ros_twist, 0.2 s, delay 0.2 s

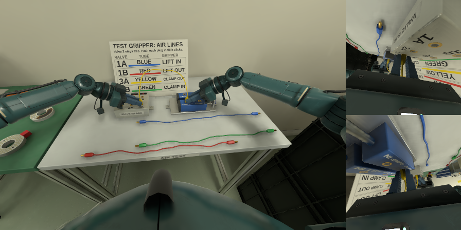R 572 -116 68, 20 76 -62, -97 24 -1, 13. L 570 116 68, 25 -76 -61, 95 31 1, 13. Base. Head -4 45. Camera 107 -6 436, 70 -5 -71, -8 -100 0

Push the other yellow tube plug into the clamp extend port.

right_twist: {linear: {x: 0.000, y: 0.000, z: 0.000}, angular: {x: 0.00, y: 0.00, z: 0.00}}
right_gripper: {position: 0.000}
left_twist: {linear: {x: 0.000, y: 0.000, z: 0.000}, angular: {x: 0.00, y: 0.00, z: 0.00}}
left_gripper: {position: 0.000}
cmd_vel: {linear: {x: 0.000, y: 0.000}, angular: {z: 0.00}}
head: {pan: 0.00, tilt: 0.00}
